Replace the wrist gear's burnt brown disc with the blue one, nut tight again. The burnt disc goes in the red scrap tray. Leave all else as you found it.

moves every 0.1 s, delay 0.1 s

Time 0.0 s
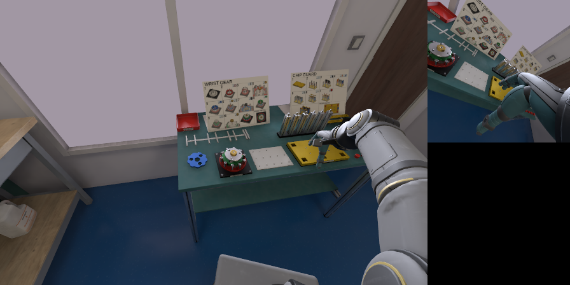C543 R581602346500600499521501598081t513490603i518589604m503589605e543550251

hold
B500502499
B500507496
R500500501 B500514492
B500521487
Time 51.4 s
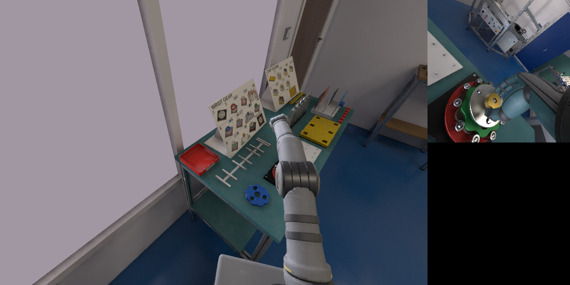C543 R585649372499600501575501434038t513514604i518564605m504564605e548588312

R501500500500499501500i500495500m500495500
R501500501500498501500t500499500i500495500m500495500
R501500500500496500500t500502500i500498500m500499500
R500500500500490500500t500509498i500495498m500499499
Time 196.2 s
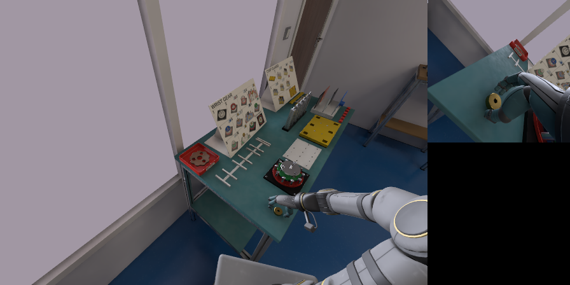C543 R563668329501600499424502565045t512511604i520568605m505568605e571559269

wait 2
Rt501507500i500494500m500495500
R501499500t501512500i500489500m500489500
Rt500512500i500488500m500488500
Rt500503500i500499500m500499500
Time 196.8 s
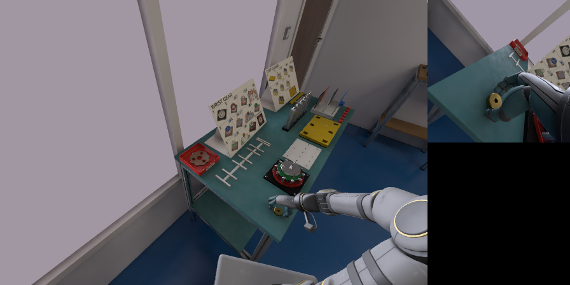C543 R563668329501600499424502565036t513516605i520563605m505564605e572559269

R501500501t500507498i499499499m500498499
Rt501513497i499496499m500496498
Rt501513497i499494499m500493498
Rt501513497i499493499m500492498
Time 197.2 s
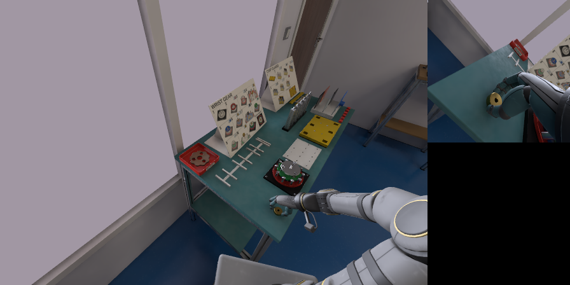C543 R564668329501600499424502565026t513522604i520559605m505561605e572559269

Ri499492499m500491498
R501500500
R501497500
R501491500
R501481500
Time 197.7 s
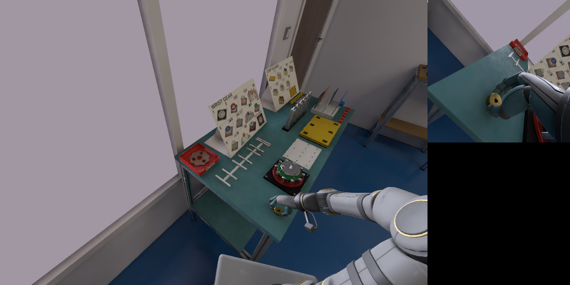C543 R564668329501600499424502565025t513521604i520558605m505560605e572559269

R500467500
R500453500
R500440501500499500500
R504436510500497500500
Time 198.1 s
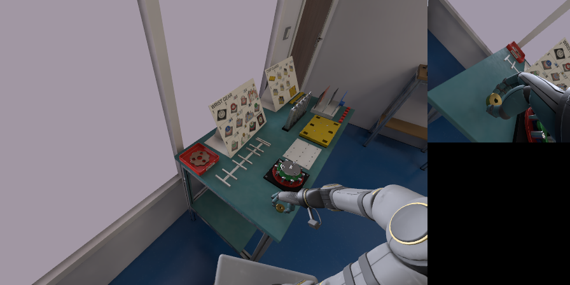C543 R564659329501600499424502565025t513521604i520558605m505560605e564555266

R511439523500492500500
R519452538499487501500
R527468552499483501500
R532482561500481501500
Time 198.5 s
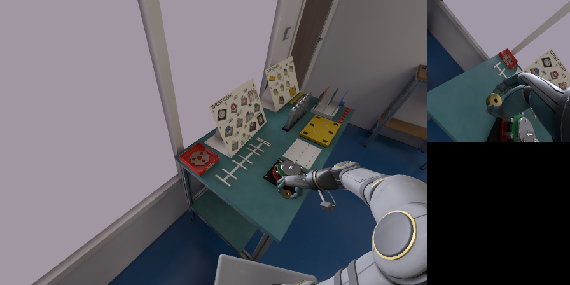C543 R567640335502600499420502560025t513521604i520558605m505560605e557552263

R535492565500480500500
R535497565501480500500
R535501563501481499500
R531506557501482499500
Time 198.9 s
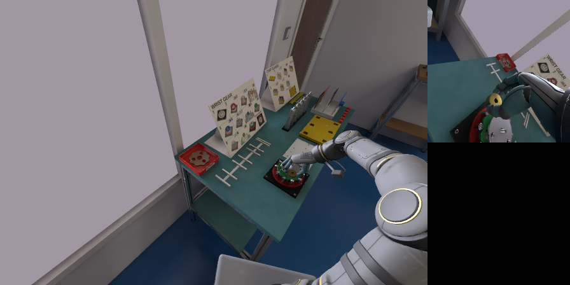C543 R576635355501600499409501541025t513521604i520558605m505560605e574564278

R525515546500486499500
R516522532500490499500
R509525518
R504521508
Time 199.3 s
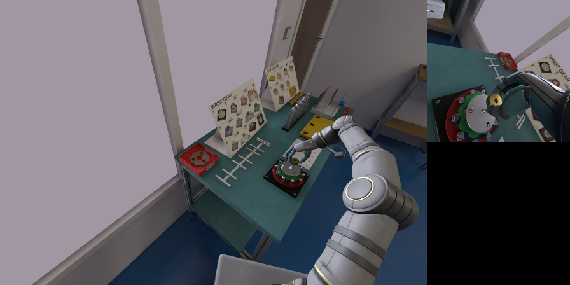C543 R585638370501600499403501524025t513521604i520558605m505560605e580584295

hold
R501506501
hold
hold
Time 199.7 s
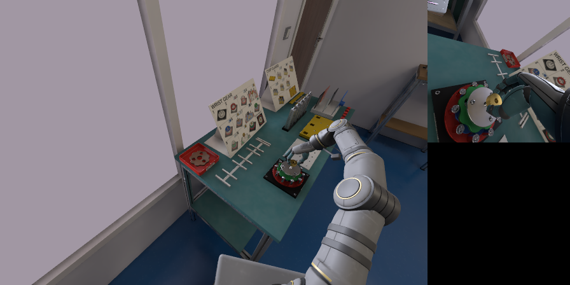C543 R586644372502600499403502522025t513521604i520558605m505560605e581588298

hold
hold
R500500499500500501500
R500501499499500502500
R500502498498500502500
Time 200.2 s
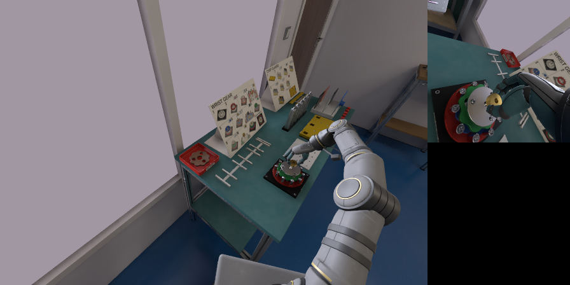C543 R586644372501600500403501523025t513521604i520558605m505560605e581589298

R500503499498500503500
R500505499498500502500
R501506499
R501506500
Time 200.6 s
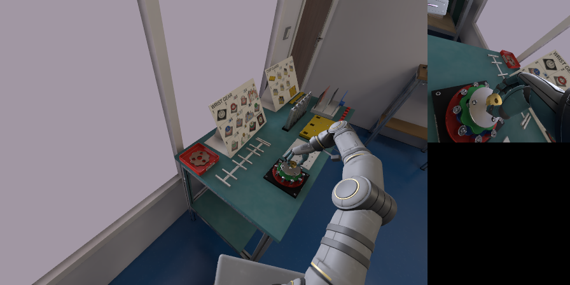C543 R586645372499600497403499523025t513521604i520558605m505560605e581591299

R500506500
R500506500
R500506499
R500505499
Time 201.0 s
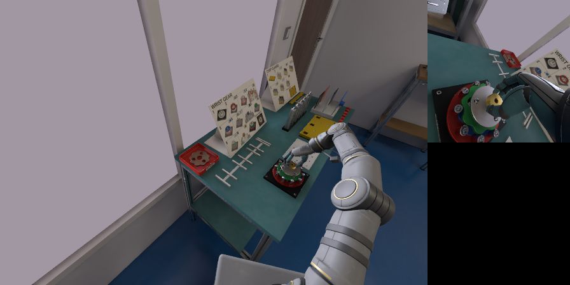C543 R586647372499600497403499523025t513521604i520558605m505560605e581592299

hold
hold
hold
R501499500500507500500
R500499500500517500500t501515496
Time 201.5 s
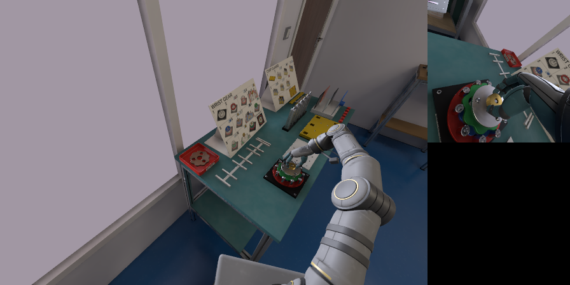C543 R586648372499600497403499523025t513521604i520558605m505560605e582592299

R500499499500531500500
R500499500500544500500
R499499500500557500500
R499499500500565500500
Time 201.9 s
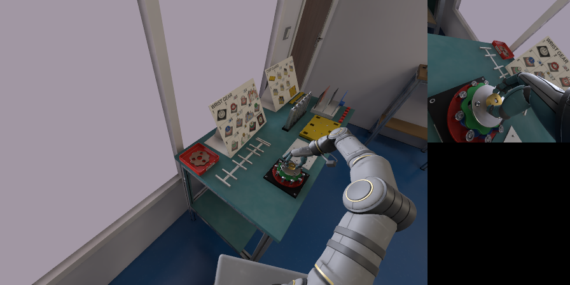C543 R586648372498600497412500548025t513521604i520558605m505560605e582583293

R499500500500570500500
R500500500500571500500
R500500500500567500500
R501500500500562500500
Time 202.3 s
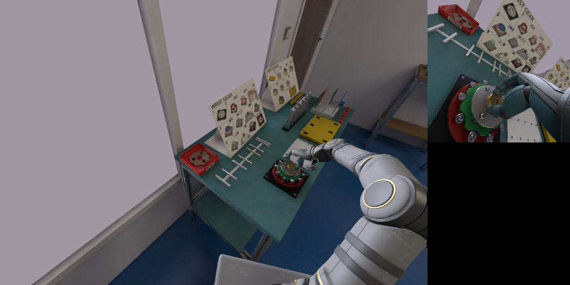C543 R585649372497600498466500594025t513521604i520557605m505560605e574567283

R501500500500557499500
R502500500501553499500e436491515
R501500500501550499500e435499518
R501500501501551499500
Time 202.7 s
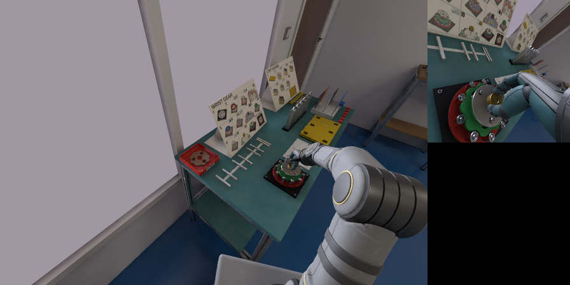C543 R585649372496600500531501595025t513522604i520558606m506561605e556560285

R502500501500556499500e429520527
R502499501499562498500
R503498501499567497500
R503498501499570497500
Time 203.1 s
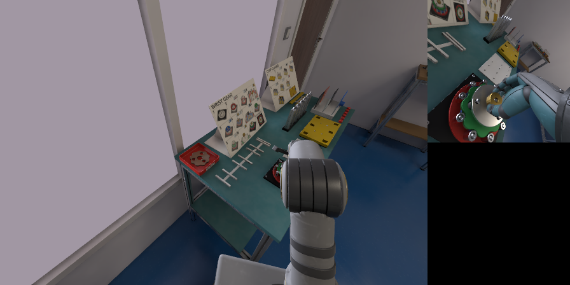C543 R585649372495600503579502562025t514522604i520559606m506560605e536564292

R502498501499572497500
R502499500499572497500
R502500500498572498500
R501500500498566499500
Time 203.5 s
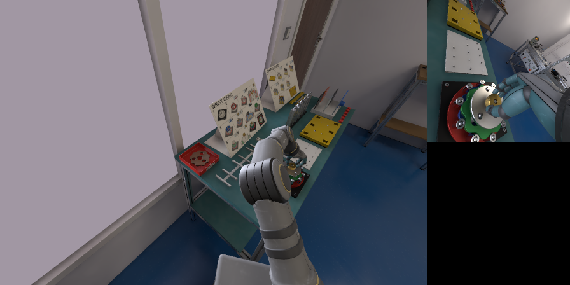C543 R585648373499600505599502489025t514520605i520557605m505558605e525579304

R501500499498546499500
Rt503517495i500496498m500494497
hold
R500500499498503500500
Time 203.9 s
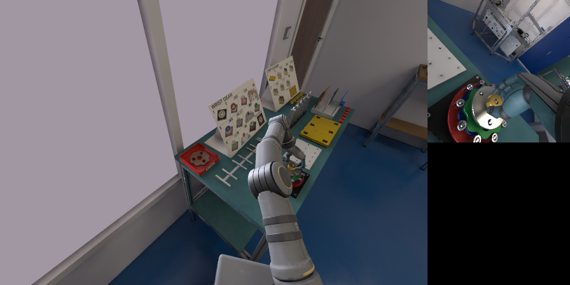C543 R585648373502600504576501436025t512520604i520556605m505559605e535595314

hold
hold
hold
hold
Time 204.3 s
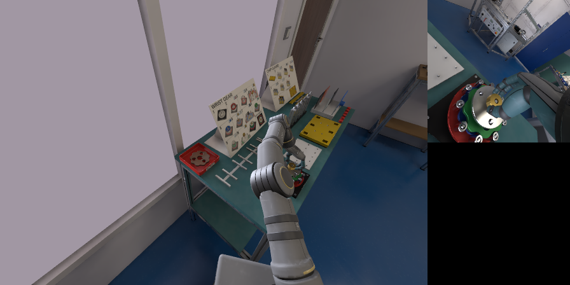C543 R585649373502600503575500434025t512521604i520557605m505560605e536595314

R501500499499499500500t502511498i499497500m500495499
R501500499499498500500t500503500i500499500m500499500
R500500499499496500500t500499500i500501500m500501500
R499500499499490500500t500499500i500502500m500502500
R499500499499470500500t500499500i500503500m500503500
R499500498499448501500t500498500i500503500m500503500
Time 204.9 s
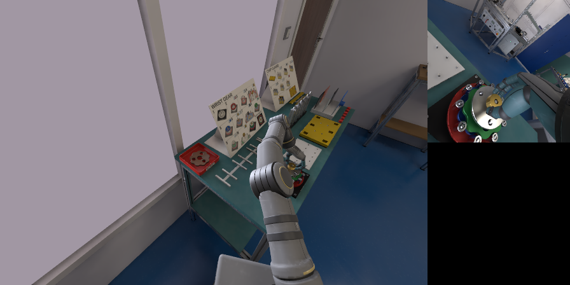C543 R585649373502600503578500437029t512518605i520558605m505561605e534594313

R499500497499431501500t500497500i500503500
R498500496498422501500t500497499
R498501496498418500500
R498502497498418500500
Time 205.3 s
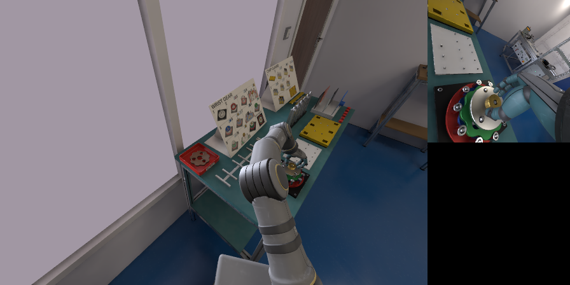C543 R586648372498600502600502505036t512515604i520562605m505564605e526574300

R499501498499425500500i500501500
R499499499500432499500
R500497500501439499500i500502500e569476470
R501495501502442499500t500500501e569487474
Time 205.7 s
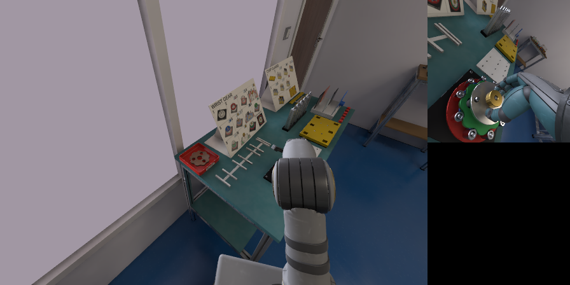C543 R585650371497600497571504570036t512514604i520563605m505564605e539563292

R502494502502444499500e568497477
R502494503502443500500e567507481
R501494503503435501500e568518487
R501494503503427502500
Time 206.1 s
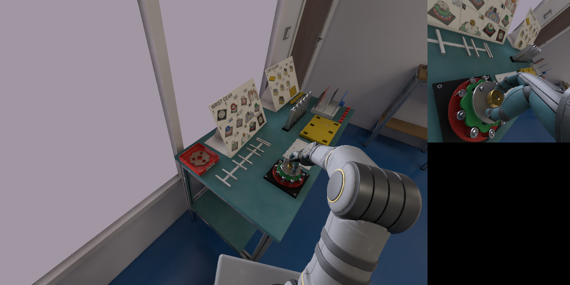C543 R586650371500600495517504598038t512514605i520565605m505564605e559561285

R501494503503421503500
R503495503503419503500
R503498501502418503500
R503499499501424502500
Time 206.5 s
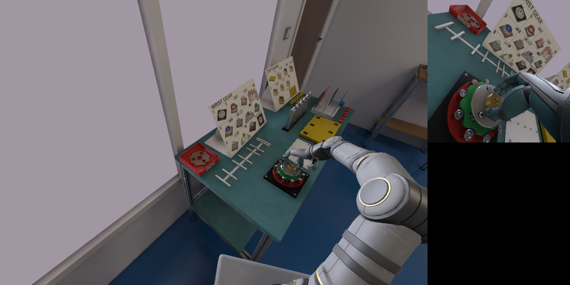C543 R585649373502600497440503580037t513514605i520564605m505564605e577572287

R503501497501446502500
R503501496500469501500
R502501497
hold
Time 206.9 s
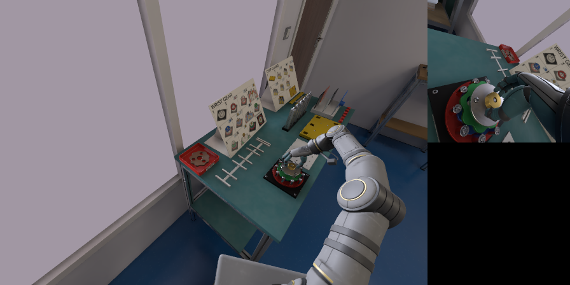C543 R586649373501600500403501526037t512514605i520564605m505564605e582589297

hold
hold
R500499500t500504500i500497500m500497500
R500499500500501500500t500506500i500496500m500495500
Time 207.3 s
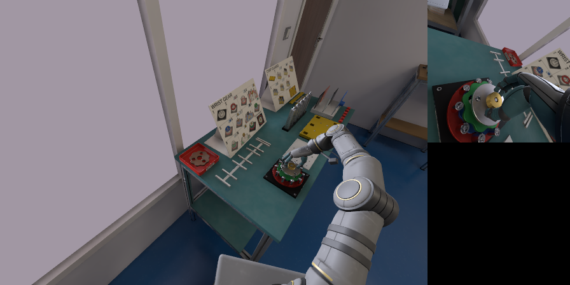C543 R586649373501600499402501522037t512514605i520564605m505564605e582591299

Ri500496500
R500499500500502500500t500506499i500496500m500498500
R500499500500504500500t500504500i500496501m500501500
R500499500500510500500t500501499i499500500m500499499
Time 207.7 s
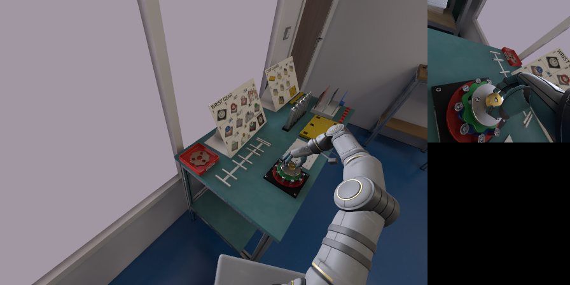C543 R586649373501600499403501523028t512520605i520560605m505561605e582590298

R500499500500530500500t501507498i499498499m500495498
R500499500500552500500t502514496i499495498m500493498
R500499499500569500500t502517495i499493498m500492498
R500499498500578500500m499494499
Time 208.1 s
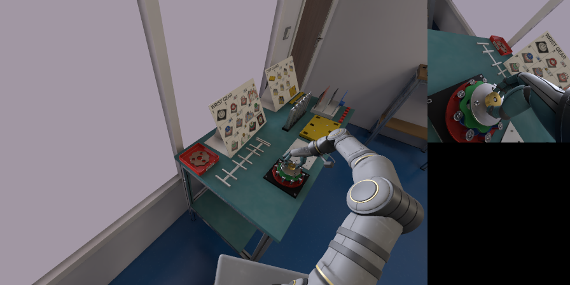C543 R586649373501600499417502555026t512520604i520559605m506559604e582583293

R500500498500581500500
R500500498500580499500
R500500498500573499500t503516496
R500500499501565500500
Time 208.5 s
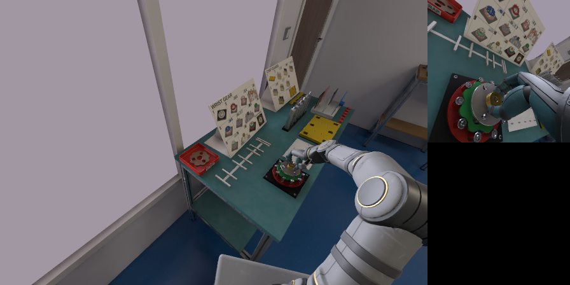C543 R586649372500600497489503599025t511522604i520560605m505559605e571565284

R500499499501559500500e431491515
R500499500501556500500t502513497i499491499m501492498
R500499501501555499500e430511523
R500499501500557498500
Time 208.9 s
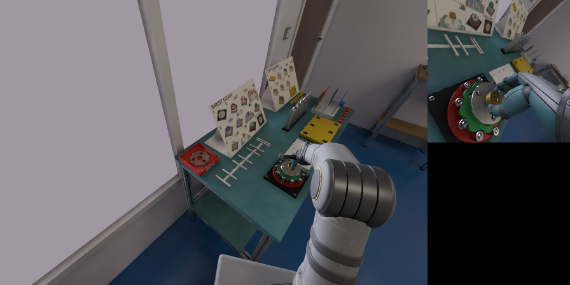C543 R585649371497600498552504586025t513523604i521561605m505560605e550560287

R500498502499565497500
R500498502499572497500
R500498502499578497500
R499498502499580497500
